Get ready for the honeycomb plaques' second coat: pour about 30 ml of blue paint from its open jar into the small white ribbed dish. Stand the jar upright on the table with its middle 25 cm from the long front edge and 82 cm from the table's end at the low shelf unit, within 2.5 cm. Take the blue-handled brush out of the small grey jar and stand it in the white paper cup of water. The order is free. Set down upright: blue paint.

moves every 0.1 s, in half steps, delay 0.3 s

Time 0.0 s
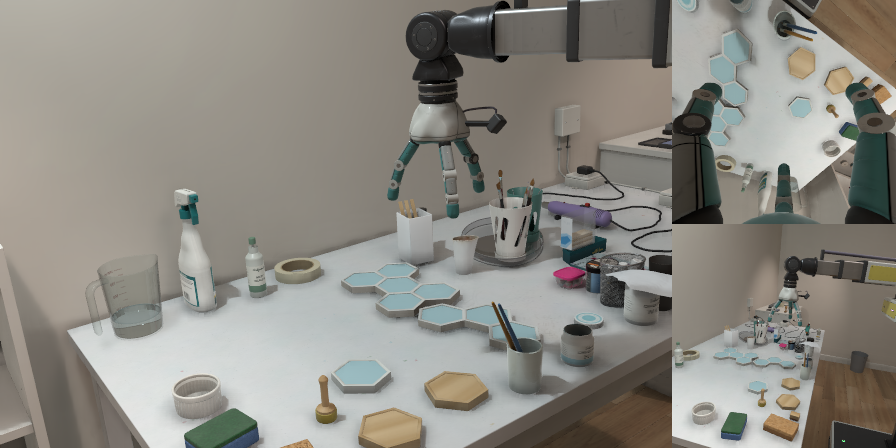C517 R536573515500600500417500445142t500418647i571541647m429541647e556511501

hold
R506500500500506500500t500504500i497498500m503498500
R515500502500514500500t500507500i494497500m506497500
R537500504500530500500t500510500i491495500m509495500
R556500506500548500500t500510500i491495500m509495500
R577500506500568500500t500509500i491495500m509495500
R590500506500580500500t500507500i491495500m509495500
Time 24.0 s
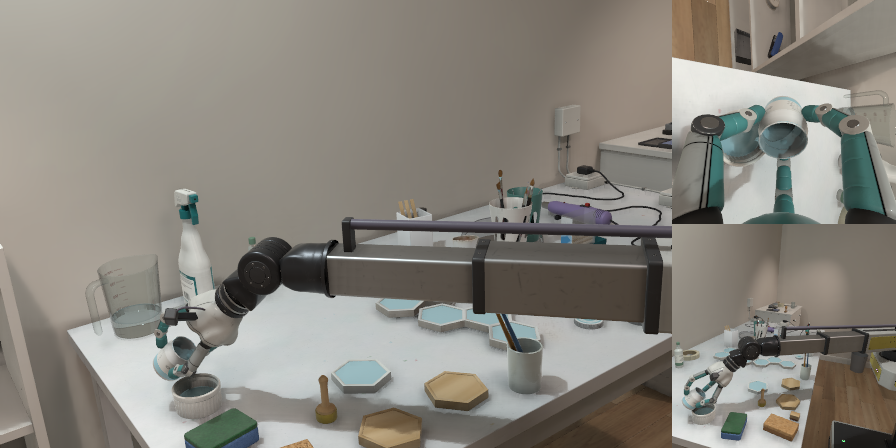C517 R425629504431568524496463593047t500468646i527515646m472516646e491587482

hold
hold
hold
hold
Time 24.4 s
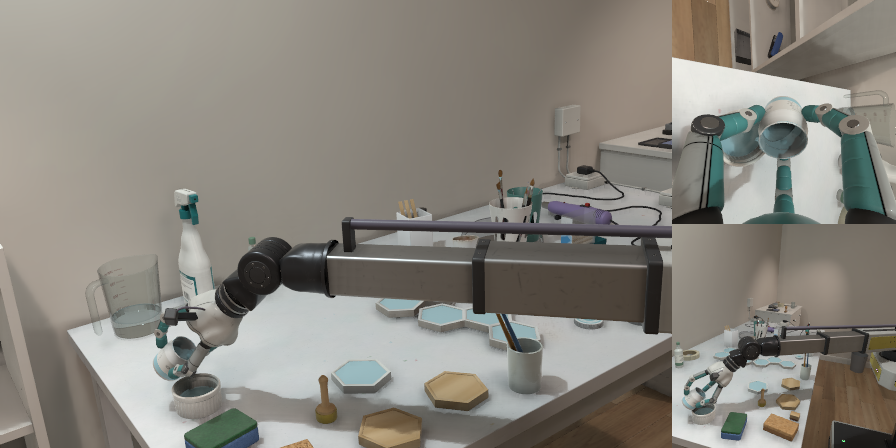C517 R425629504431568524496463593047t500468646i527515646m472516646e491587482

hold
hold
hold
hold
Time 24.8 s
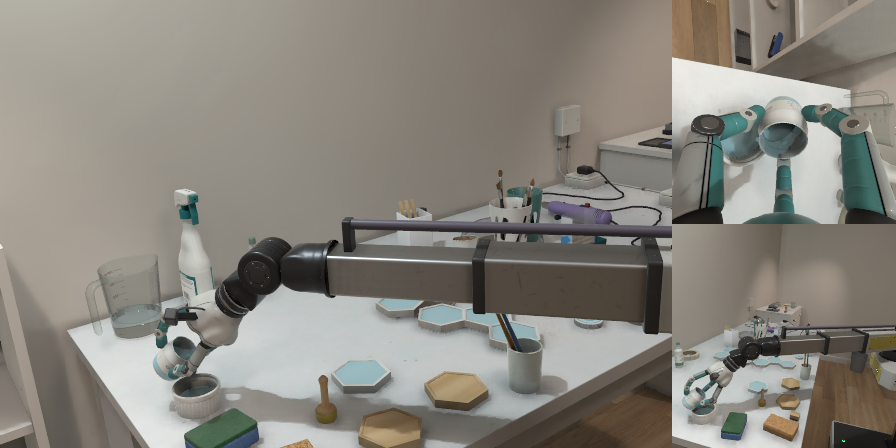C517 R425629504431568524496463593047t500468646i527515646m472516646e491587482

hold
hold
hold
hold
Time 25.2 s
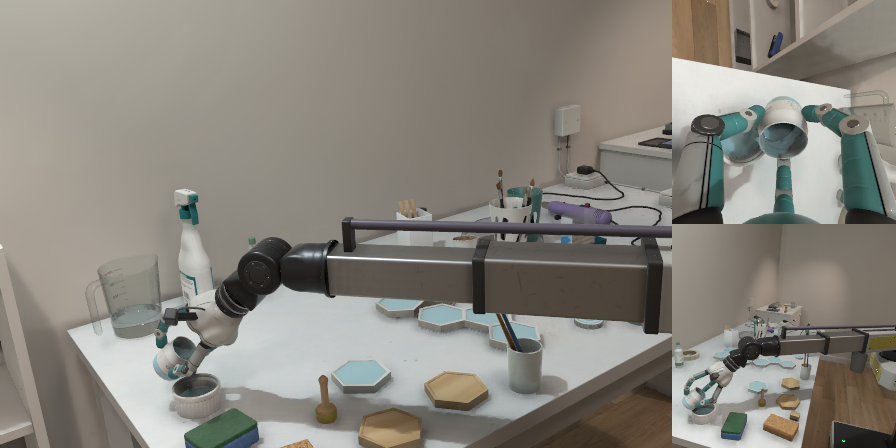C517 R425629504431568524496463593047t500468646i527515646m472516646e491587482

hold
hold
hold
hold
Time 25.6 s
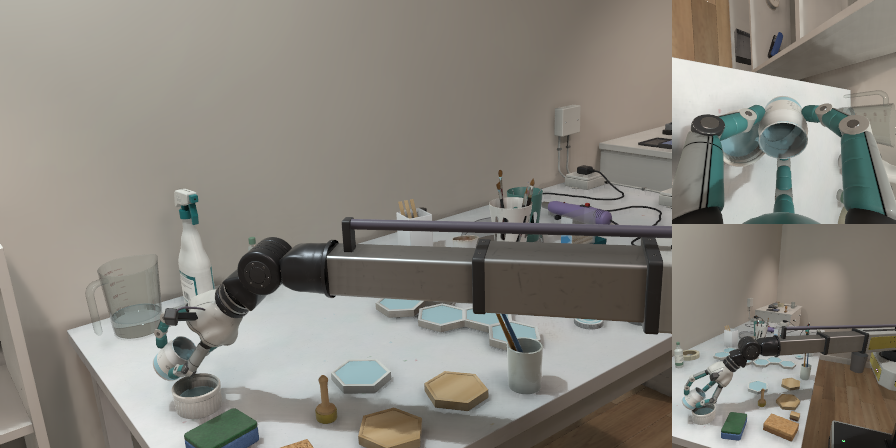C517 R425629504431568524496463593047t500468646i527515646m472516646e491587482

hold
R500498500
R500488500e500488500
R500470500e500470500
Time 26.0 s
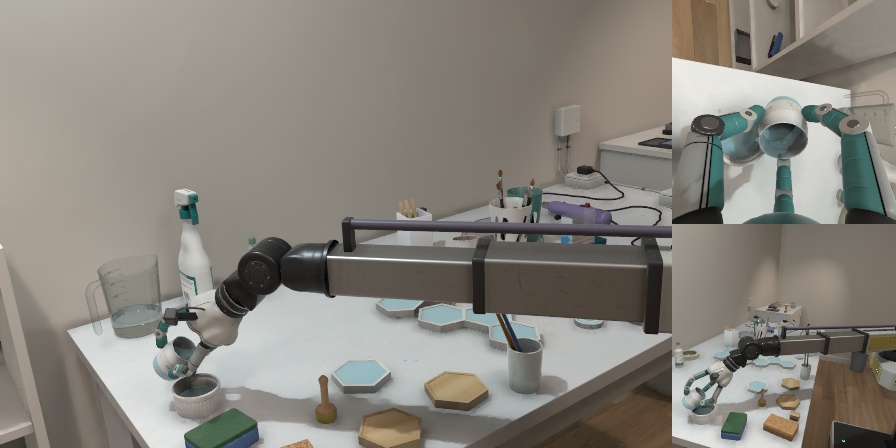C517 R425629504431568524496463593047t500468646i527515646m472516646e491587482

R500452500e502456499
R502442499e506452498
R500438500e508452498
R500440500e506452498
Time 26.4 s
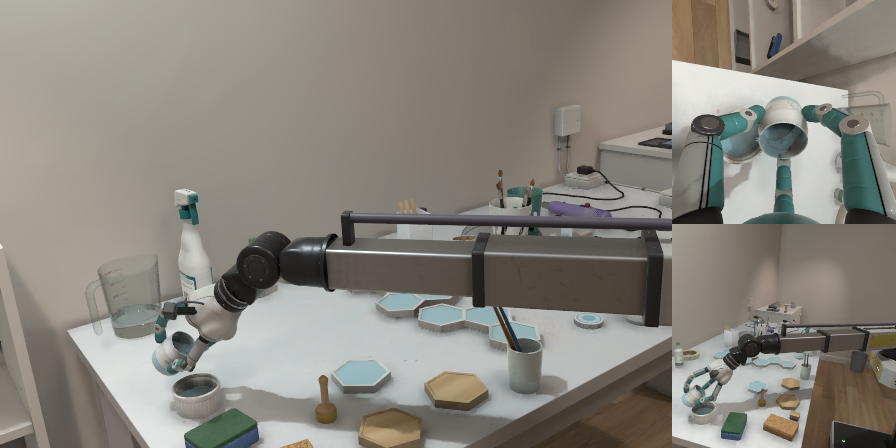C517 R424626504431568524496463593047t500468646i527515646m472516646e490585482

R500448500e500452500
R500462500e496456501
hold
hold
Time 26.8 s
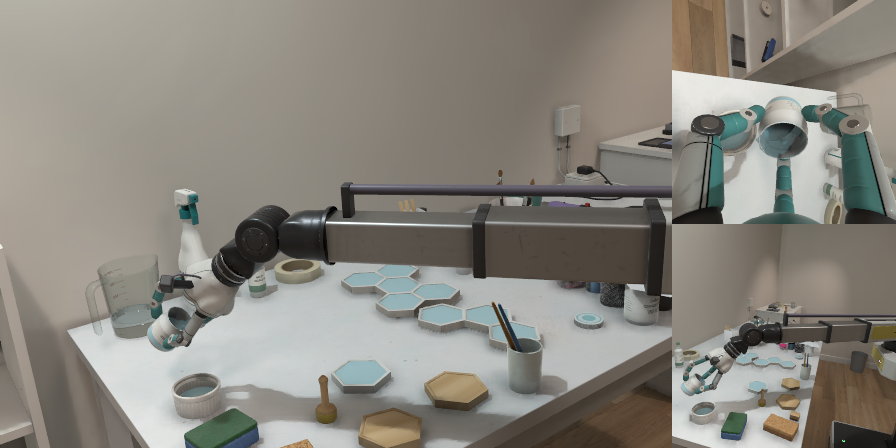C517 R424615504430567524496463593047t500468646i527515646m472516646e491575482

hold
hold
hold
hold
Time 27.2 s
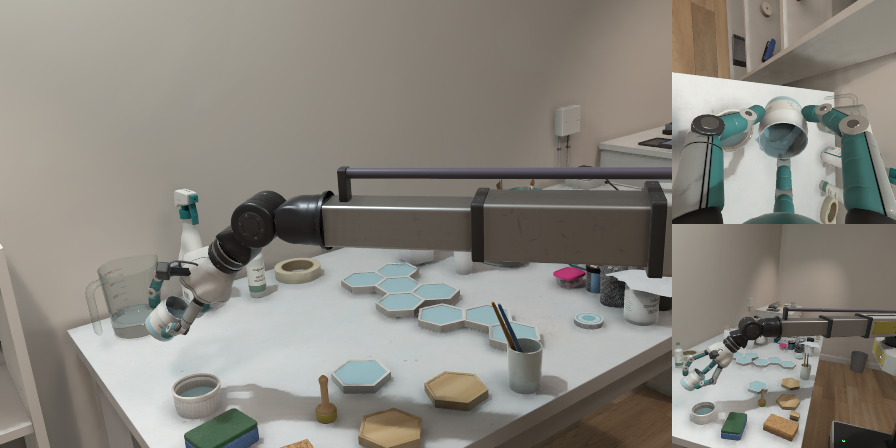C517 R424611504431568524495463593047t500468646i527515646m472516646e490569482

hold
R502500501
R510502505499500498500
R523504514
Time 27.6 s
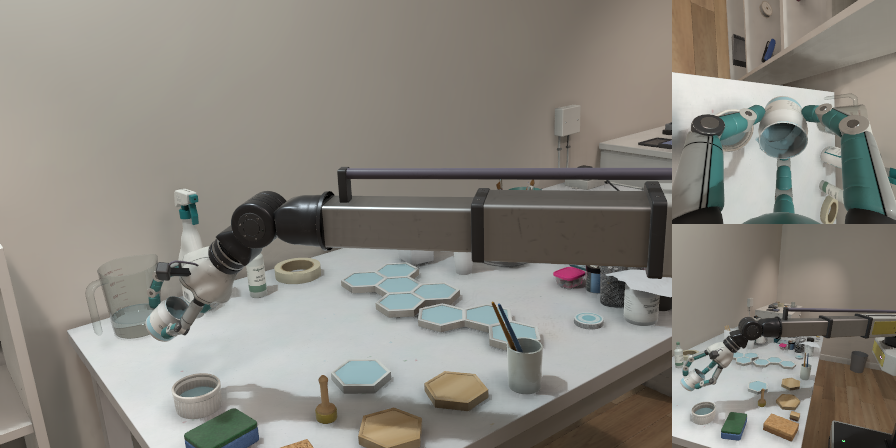C517 R424611504431568524496463593047t500468646i527515646m472516646e490569482

R544508527500502494500
R562512540502504491500
R580516549500504487500
R592518556500504485500
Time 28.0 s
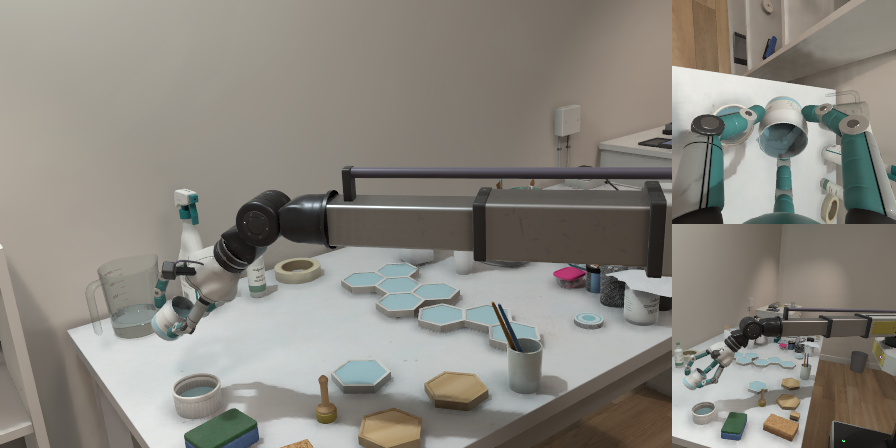C517 R427612506432569524495463593047t500468646i527515646m472516646e492569483

R599518558500506485500
R599518558502506485500
R599518558500506485500
R599518558499506484500
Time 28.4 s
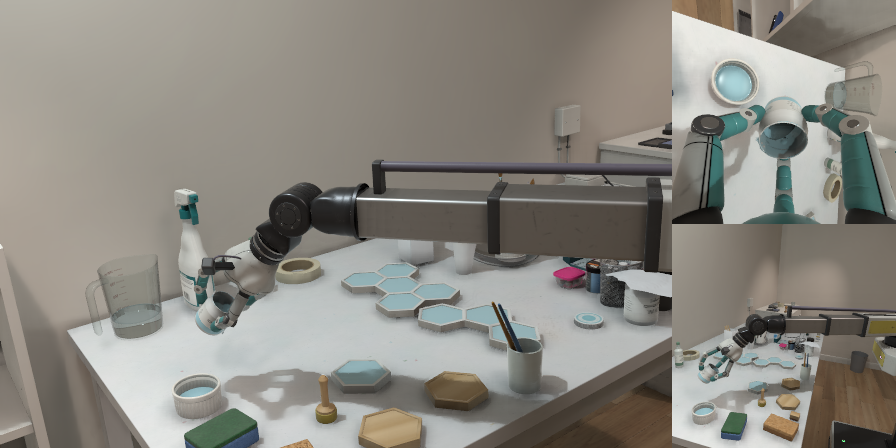C517 R444615515438575526495464593047t500468646i527515646m472516646e503569490

R598516556497506484500
R600516554497506484500
R600516554498506486500
R602516555498506486500
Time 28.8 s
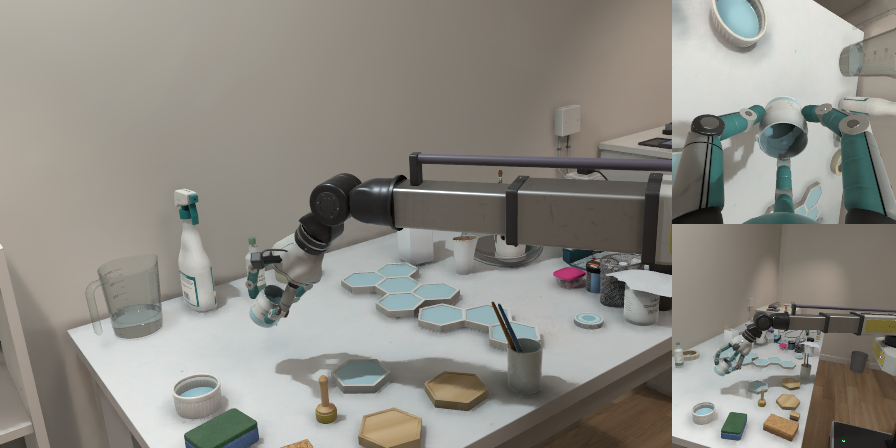C517 R464619527448581528495464593047t500468646i527515646m472516646e517569498

R602516553498506486500
R601514551495506485500
R603514550495508485500
R603512550495508485500
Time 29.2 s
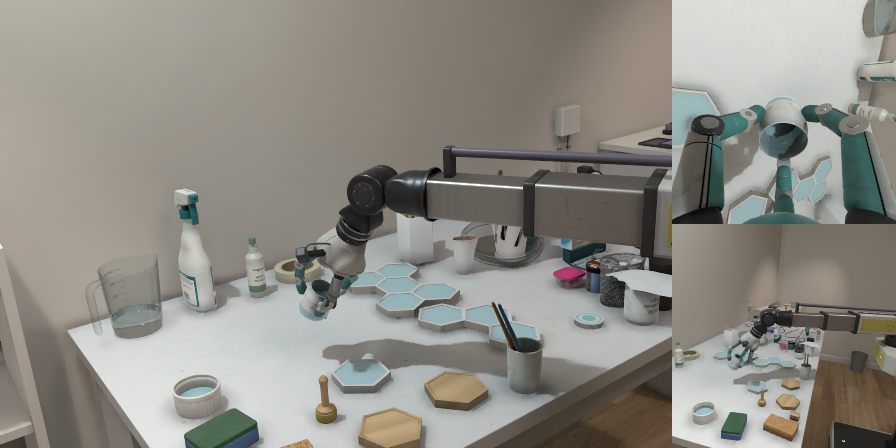C517 R485622537457586528495467594047t500468646i527515646m472516646e531569506

R604512548495508485500
R604512548493506485500
R606512547494508487500
R606510545494508487500
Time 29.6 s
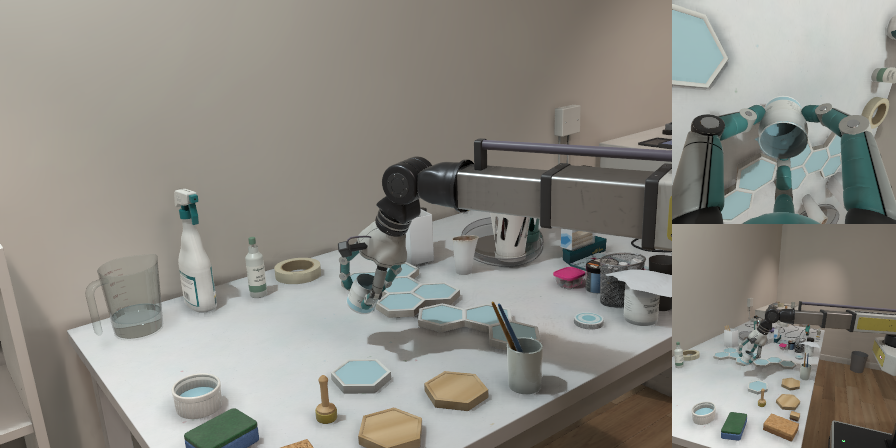C517 R506625547467590527496470595047t500468646i527515646m472516646e544569515

R605510544492508488500
R605510544492508486500
R608510545490508486500
R609508542490508488500
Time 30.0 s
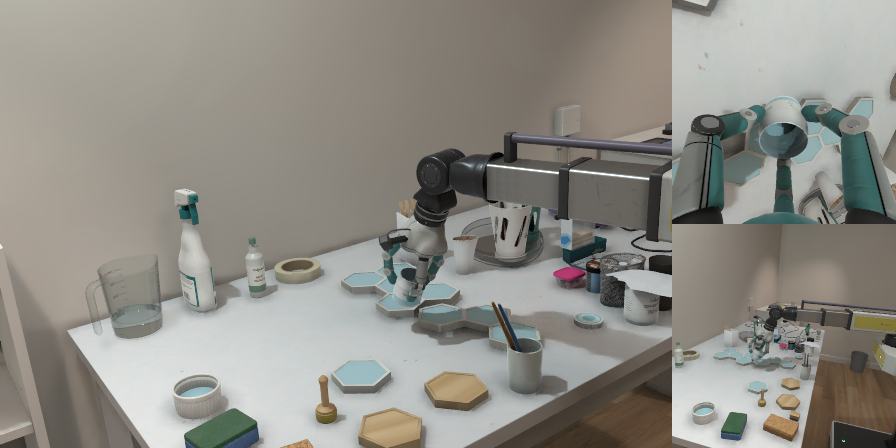C517 R527627556476594524499475597047t500468646i527515646m472516646e558569524

R609508542490508488500
R608508539490508488500
R608506539488510487500
R610506538488510489500
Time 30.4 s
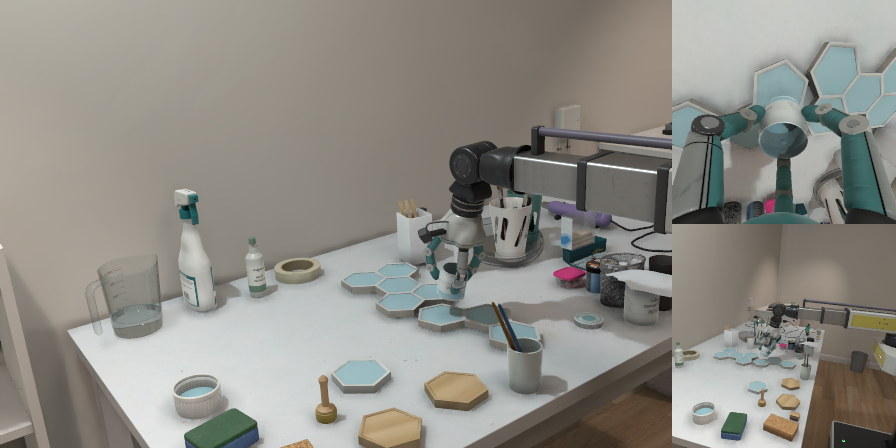C517 R549629565485597518502482598047t500468646i527515646m472516646e572569533

R610504538486508489500
R609504536486508489500
R600502535487508491500
R586500528489508493500
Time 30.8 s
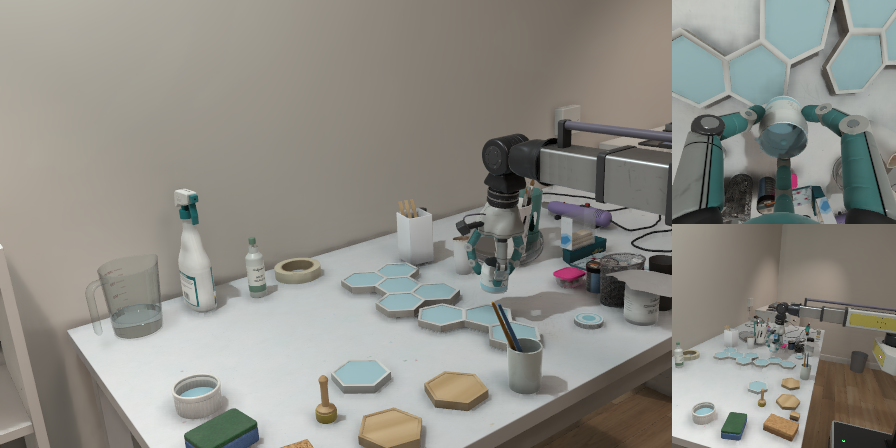C517 R571630572493599511507490599047t500468646i527515646m472516646e586569543

R563500521492506494500i488495496
R539500513494502495500
R518500505
hold
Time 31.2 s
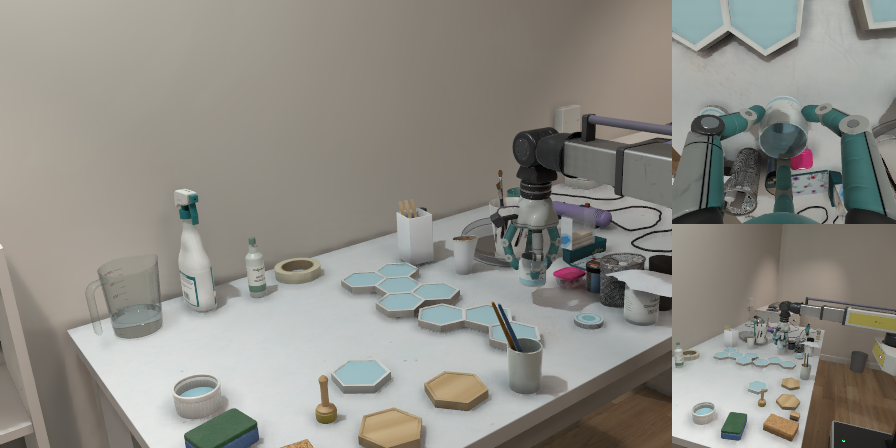C517 R591631578498600502512498599047t500468646i527515646m472516646e601569553

R500500500
hold
hold
hold
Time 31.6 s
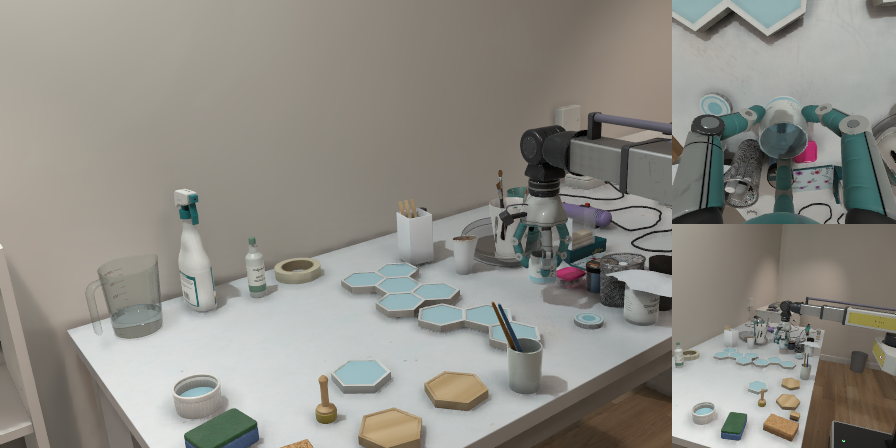C517 R594631579500600500512500599047t500468646i527515646m472516646e604569556

hold
hold
hold
hold
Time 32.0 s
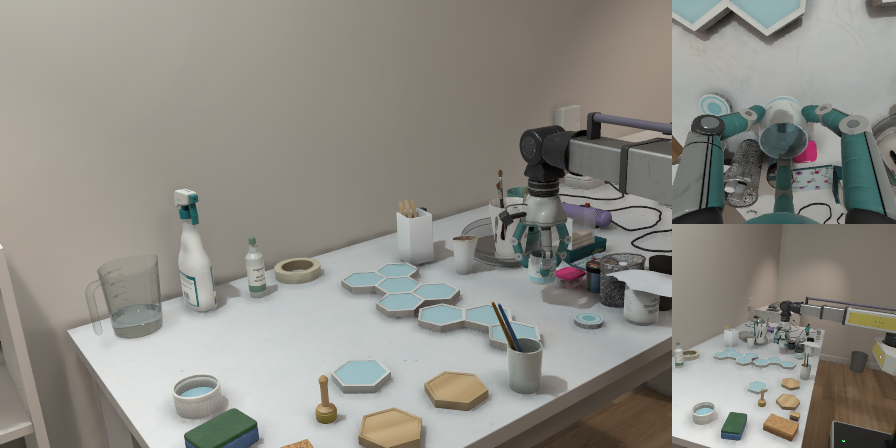C517 R594631579500600500512500599047t500468646i527515646m472516646e604569556

hold
hold
hold
R500504500
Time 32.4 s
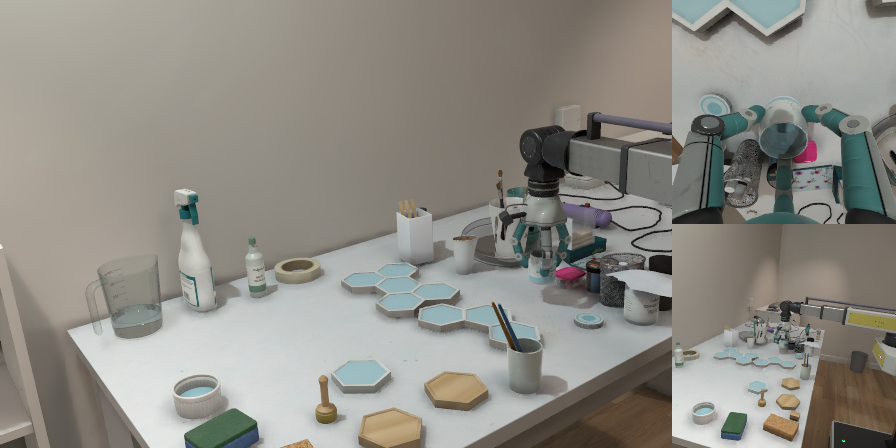C517 R594631579500600501512500599047t500468646i527515646m472516646e604569556

R500516500e501518502
R500534500e501532502
R500548500e501544502
R500554500e501550502
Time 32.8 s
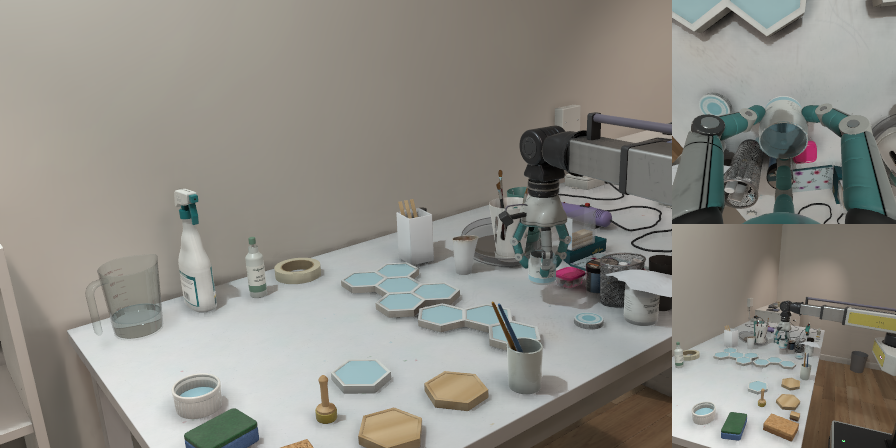C517 R594631579500600501512500599047t500468646i527515646m472516646e604569556

R500550500e501548502
R500536500e501538502
R500518500e501518502
hold
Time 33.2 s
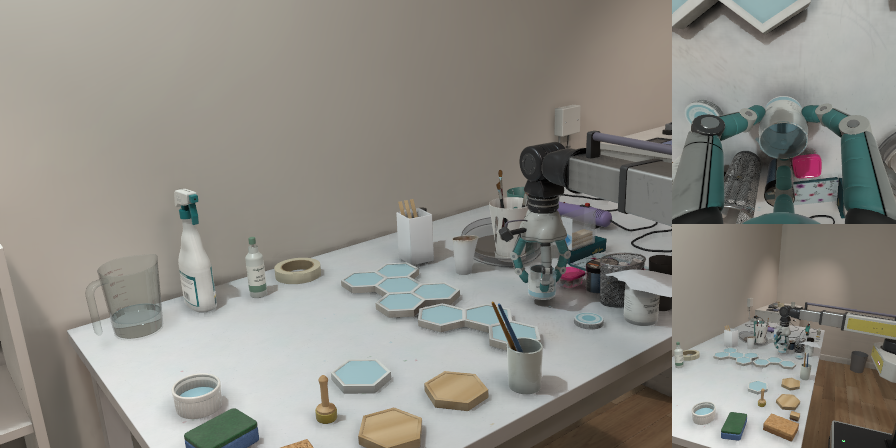C517 R594640579500600500512500599047t500468646i527515646m472516646e604577556

hold
hold
hold
hold
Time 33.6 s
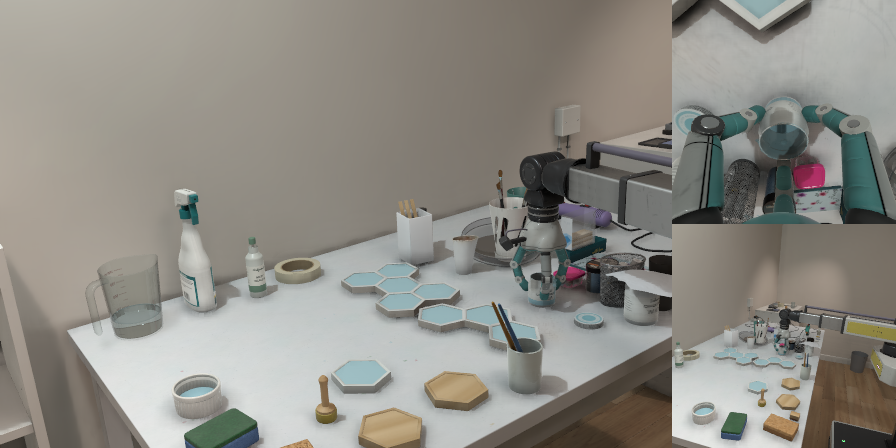C517 R594644579500600501512499599047t500468646i527516646m472516646e604582556

hold
hold
hold
Rt500506499i492496498m509495498
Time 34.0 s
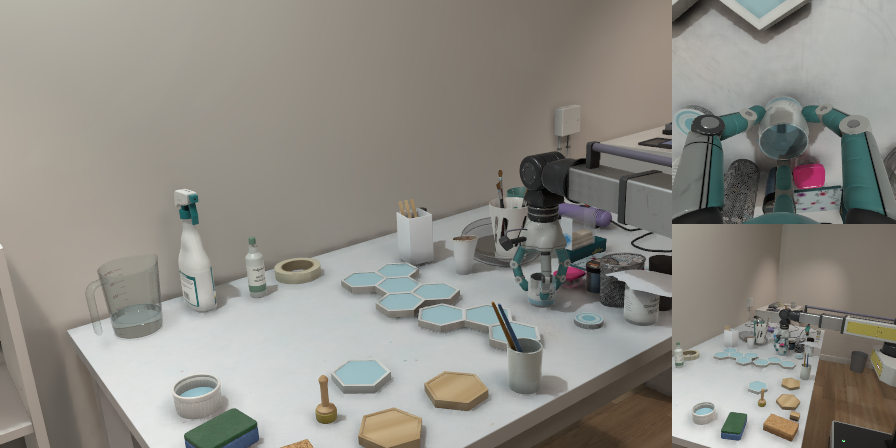C517 R594644579500600501512499599047t500468646i527516646m472516646e604582556

R500500500500502500500t500502500i498499500m503499500
Rt500499500i501500500m499500500
hold
Rt500499500i500501500m499500500
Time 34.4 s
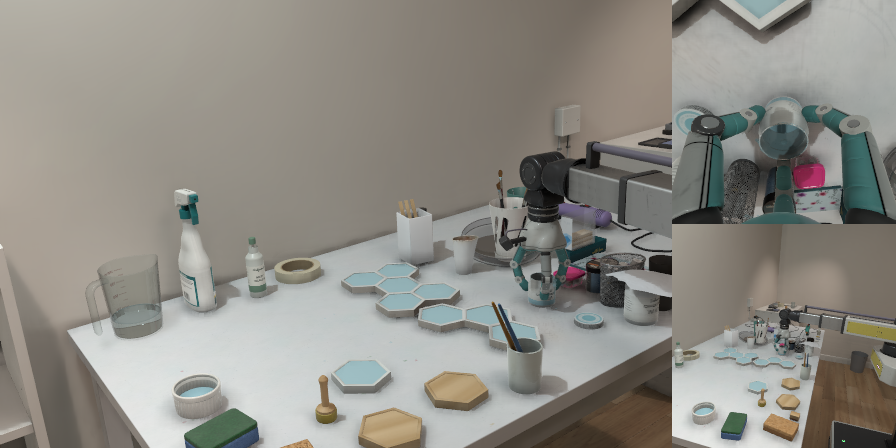C517 R594644579500600501513499599047t500468646i527516646m472516646e604582556

Rt500499500i500501500
Rt500497500i503502500m497502500
Rt500492500i508505500m493504500
Rt500490500i510506500m490506500
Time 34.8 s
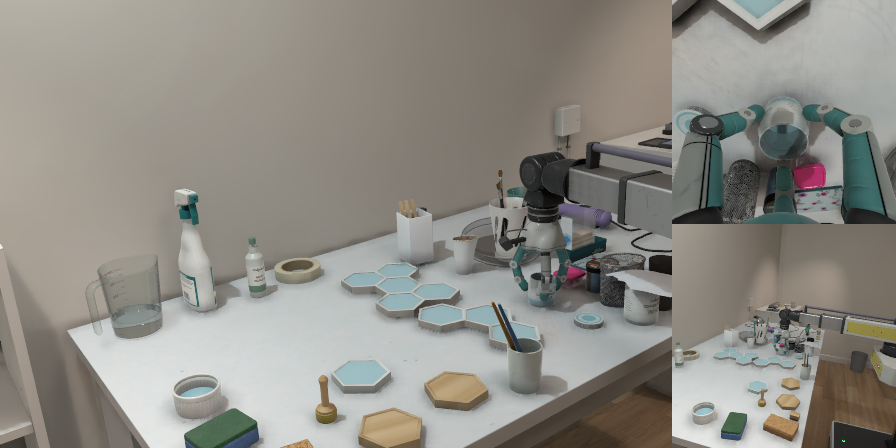C517 R594644579500600501513499599051t500466646i529516646m471517646e604582556

Rt500489500i511506500m490506500
Ri507504500
hold
hold
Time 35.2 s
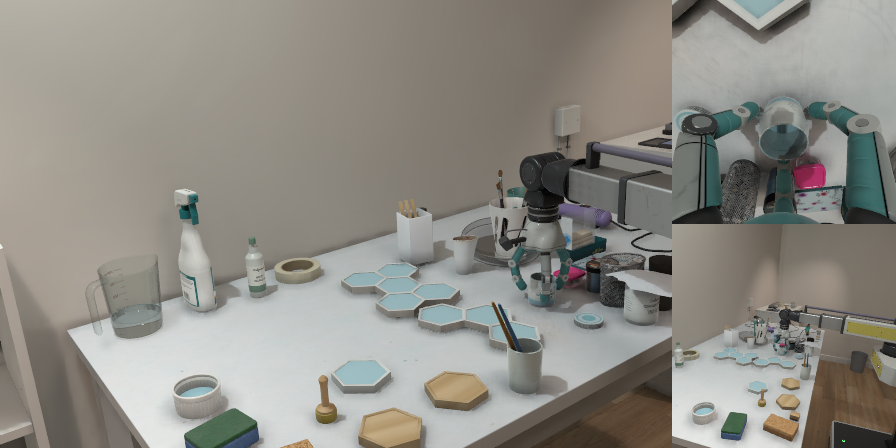C517 R594644579500600501513499599068t500458646i536521646m464521646e604582556

R500496500
R500486500e501486502
R500472500e501472502
R500458500e501460502
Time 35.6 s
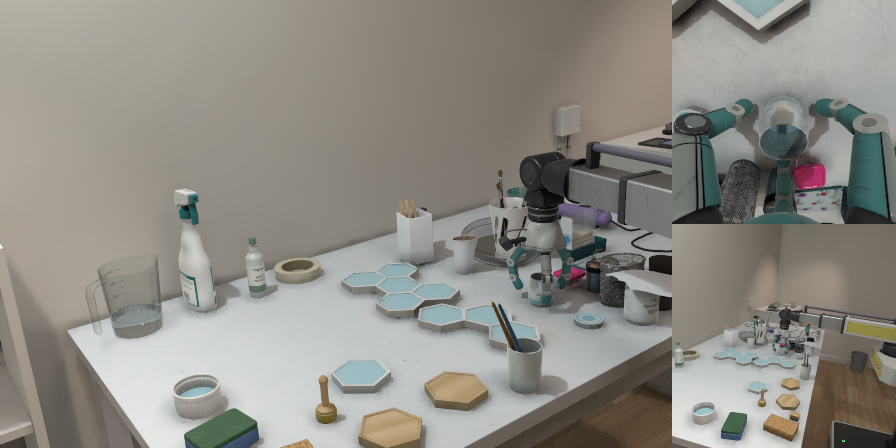C517 R594644579500600501513499599079t500452646i541524646m459524646e604582556

R500448500e499454502
R500438500e501450502
R500438500e501452502
R500438500e501452502
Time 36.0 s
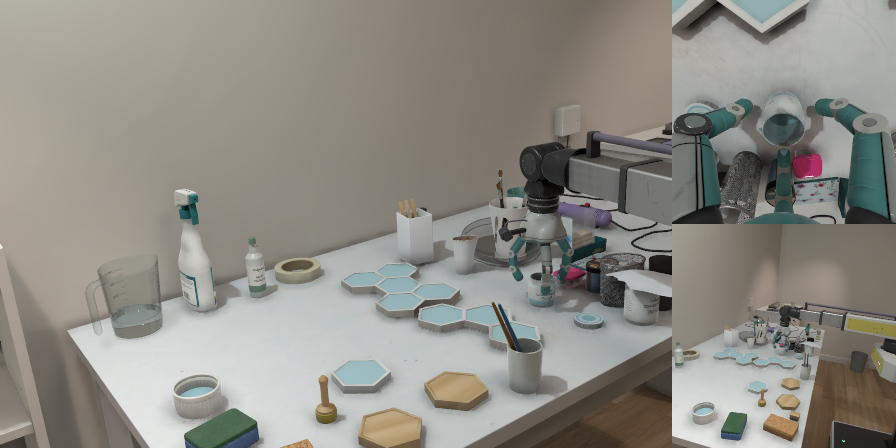C517 R594638579500600501513499599079t500452646i541524646m459524646e604577556

R500440500e501452502
R500438500e499452502
R500440500e499452502
R500438500e499452502
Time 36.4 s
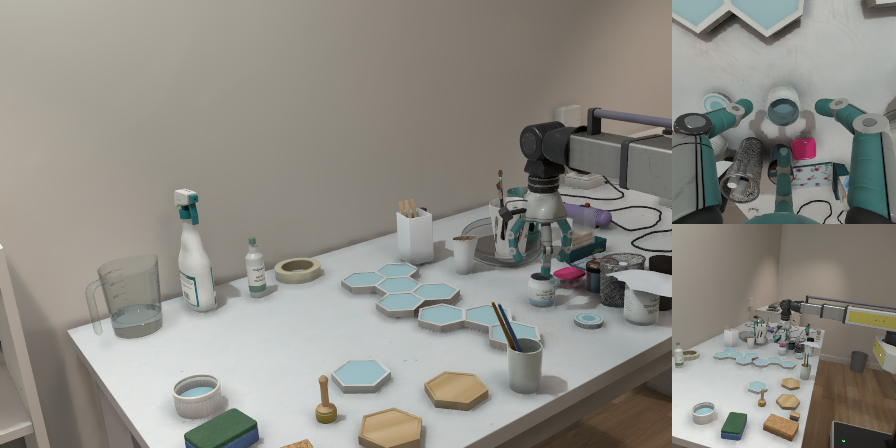C517 R594628579500600501513499599079t500452646i541524646m459524646e604567556

R500440500e499452502
R500438500e501452502
R500440500e501452502
R500440500e501452502
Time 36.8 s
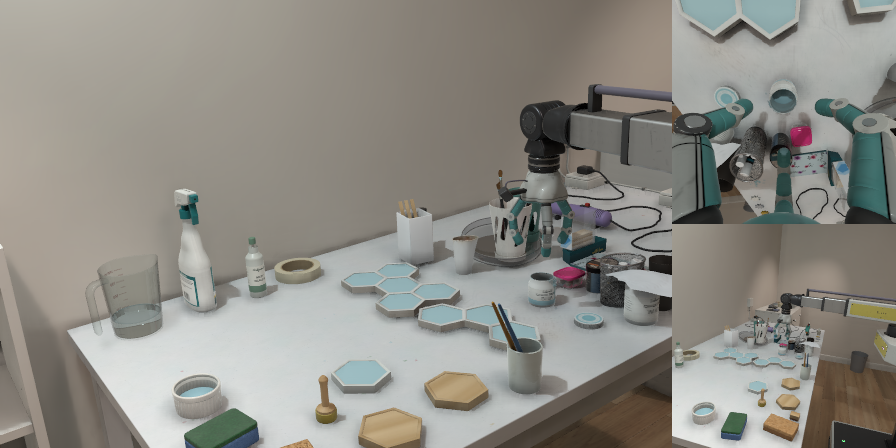C517 R594618579500600501513499599079t500452646i541524646m459524646e604557556

R500446500e499452502
R500456500e499456502
R500474500e499474502
hold
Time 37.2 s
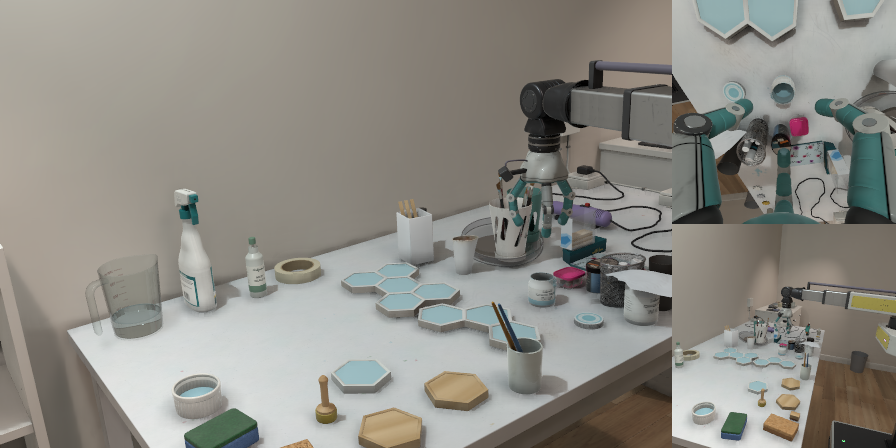C517 R594608579500600501513499599079t500452646i541524646m459524646e604547556

hold
R497500489499498498500t500501500i499499500m501499500
R492500473499496496500t500505500i496498500m504498500
R483500449498492494500t500503500
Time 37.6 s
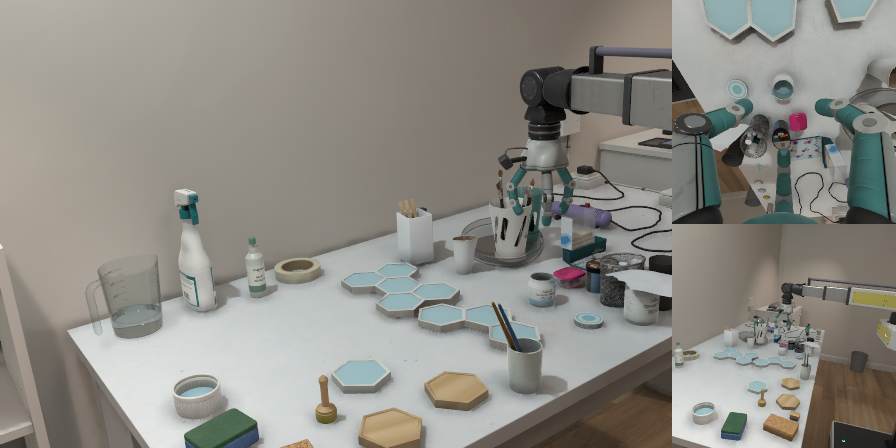C517 R594603579500600501513499599079t500452646i541524646m459524646e604541556

R476500428498488492500t500501500i499500500m501500500
R470498407498484488500t500500501i500500501m501500500
R466496393498480486500t500504500i495497500m505497500
R462496388497478484500t500501500i499499500m501499500
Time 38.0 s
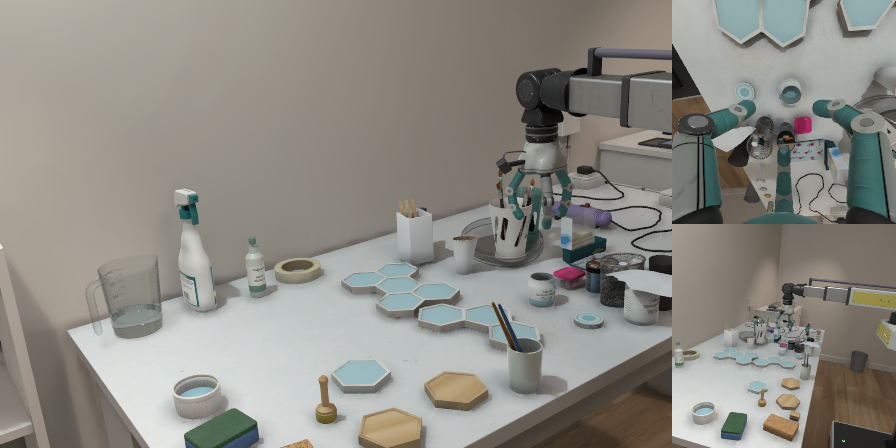C517 R592603572503600500510500600073t500456646i538522646m461522646e602542552

R460496389497478484500t500503499i496498499m503498499
R460496389499476484500t500499500i501501500m499501500
R460496389500474485500
R456494390500474485500
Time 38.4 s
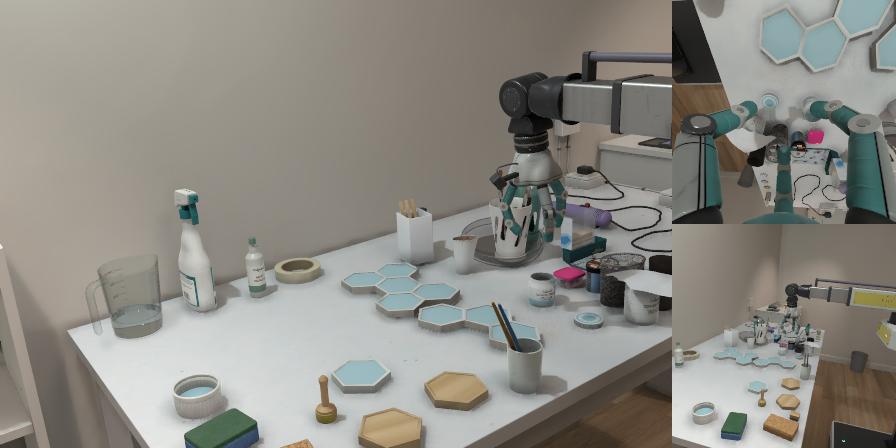C517 R585602551513599500496501600068t500457647i536521647m464521646e592541533

R454492390502474485500i501500500
R451490392503472482500
R451490392503470482500
R445488395504468484500
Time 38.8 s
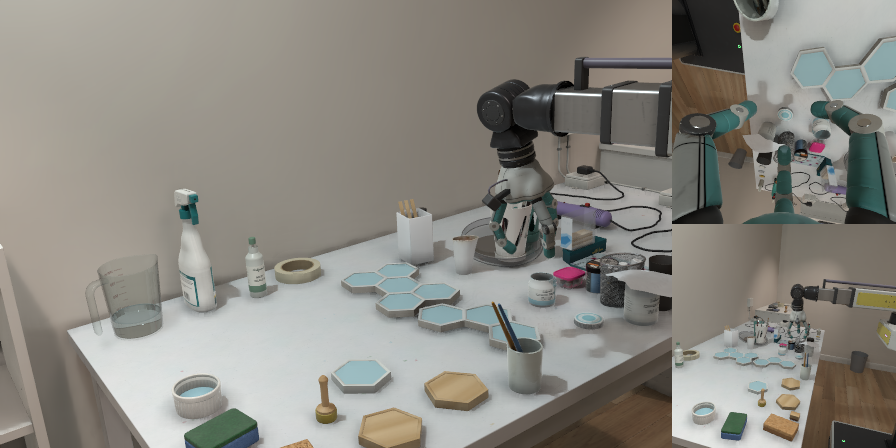C517 R577601529523597503478502598069t500457647i537522647m463522646e581542512

R444488398504470484500
R445488406504472486500
R451490421505476488500
R464494444503482491500
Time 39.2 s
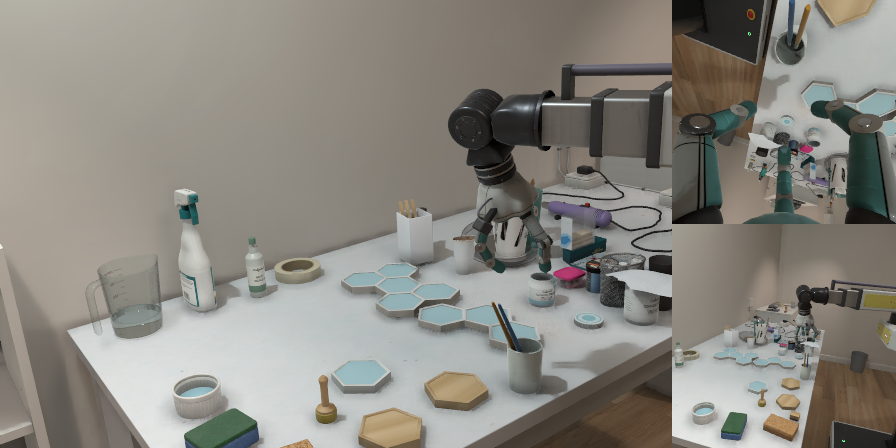C517 R567599508533594513458503591070t500457647i537521646m463522646e569541490

R477496465502490493500
R489498484
hold
hold
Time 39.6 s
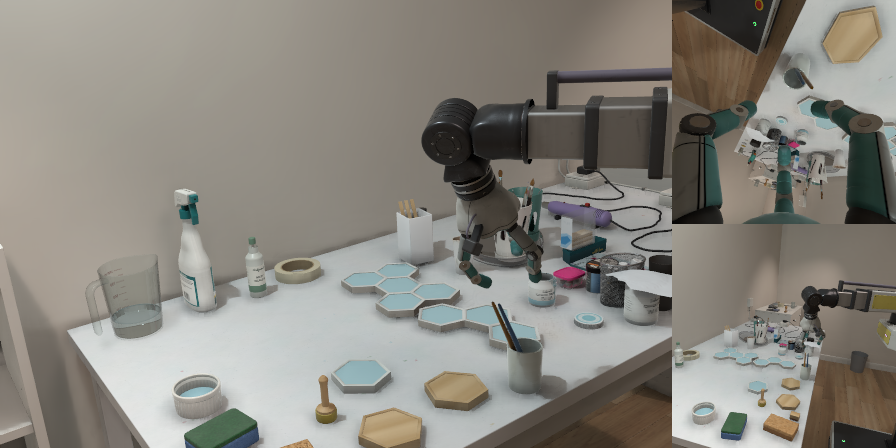C517 R558597494538590521445504584070t500457647i537521646m463522646e558541472

hold
R498500499
R494500495
hold
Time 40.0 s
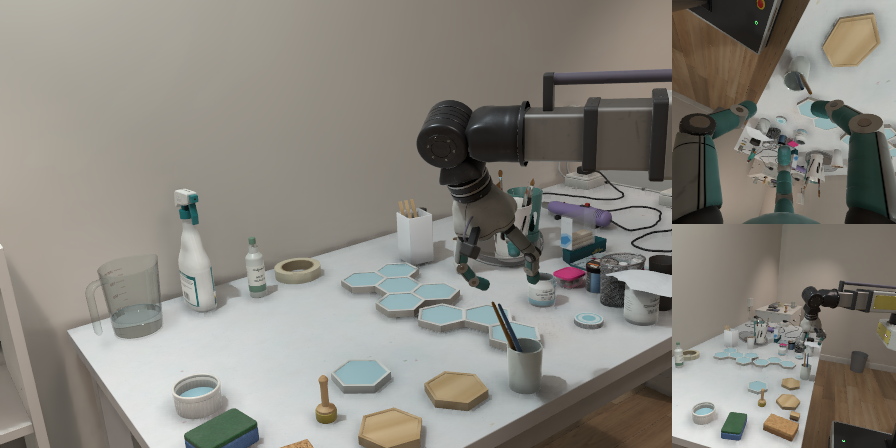C517 R557597493539590521445504583070t500457647i537521646m463522646e556542470

hold
hold
R500500500
R500508500e502508499
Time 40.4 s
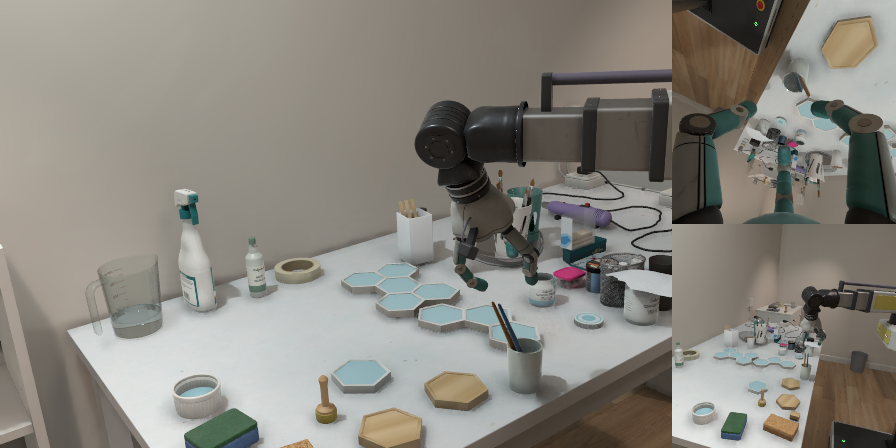C517 R556597492539590521445504583070t500457647i537521646m463522646e555542470

R500524500e502522499
R500542500e502540499
R500554500e504548501
R500562500e507550502
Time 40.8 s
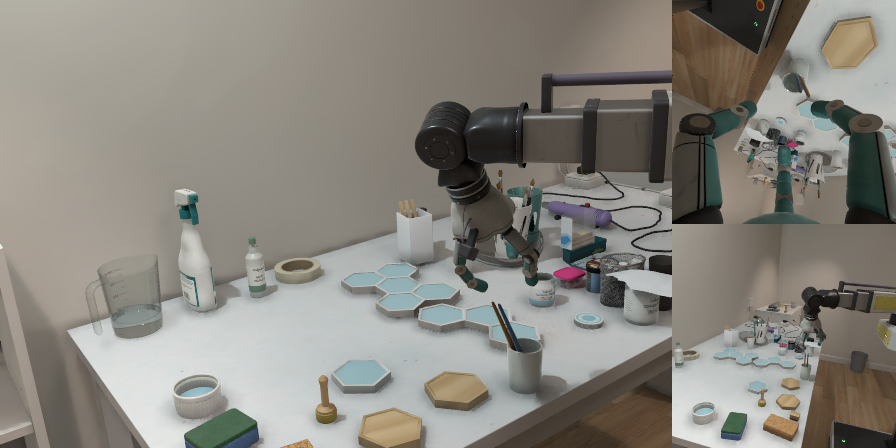C517 R556598492539590521445504583070t500457647i537521646m463522646e555542470

R500562500e507548502
R500560500e504548501
R500558500e502548499
R500552500e498548499
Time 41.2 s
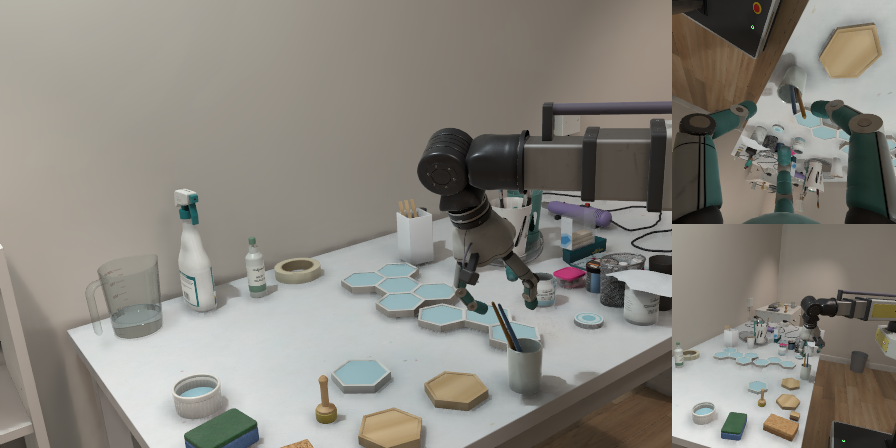C517 R556608492537590521445504583070t500457647i537521646m463522646e556551470

R500538500e495540497
hold
hold
hold
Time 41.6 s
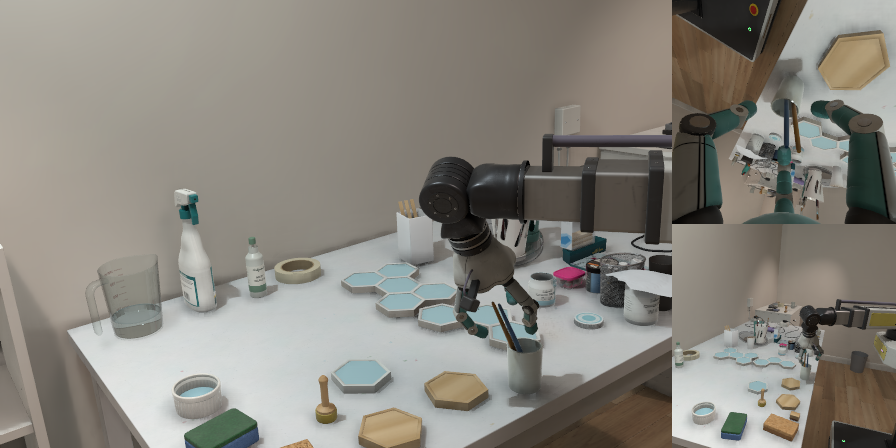C517 R556618492538590521445504583070t500457647i537521646m463522646e556561470

hold
hold
R501500502t500502500i498499500m502499500
Rt500506500i495497500m505497500
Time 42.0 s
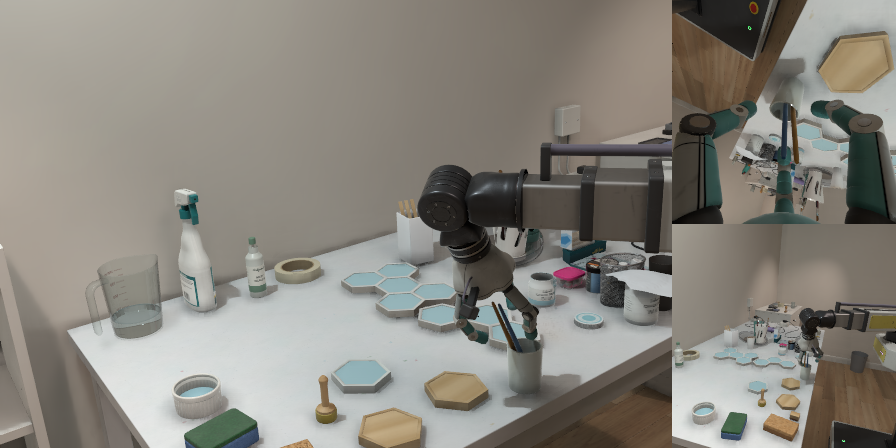C517 R556619492539590521445504583070t500457647i537521646m463522646e555564470

Rt500509500i492495500m508495500
R501500502t500511500i490494500m510494500
Rt500512500i490494500m510494500
Rt500512500i490494500m510494500
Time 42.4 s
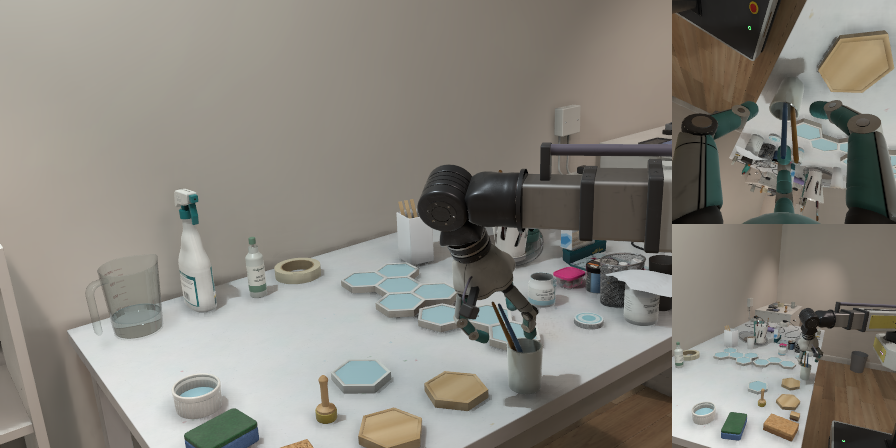C517 R556619492539590521445504583064t500460647i535520647m465520646e555564470

Rt500511500i490494500m510494500
Rt500511500i489494500m510494500
Rt500511500i489494500m510494500
Rt500503499i497498499m503498499
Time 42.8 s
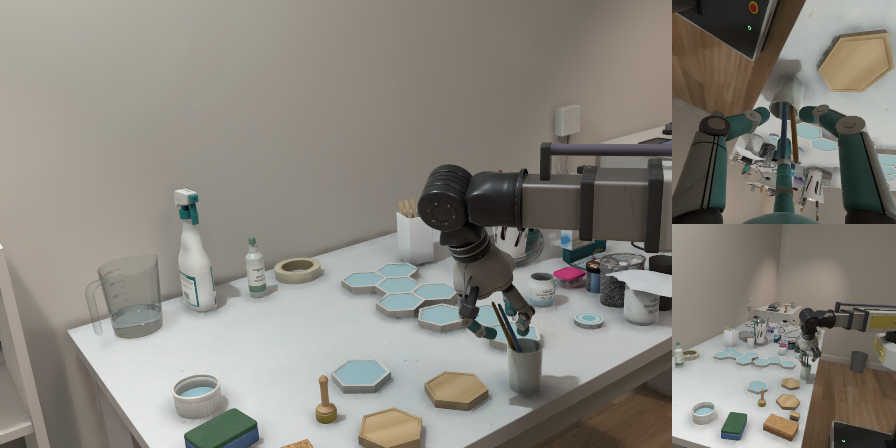C517 R556619492539590521445504583037t500474647i523513647m477514647e555564470

Rt500506497i492496496m508495496
Rt500502500i498499500m502499500
Rt500503501i497499501m502499501
Rt500502502i499499502m501500502
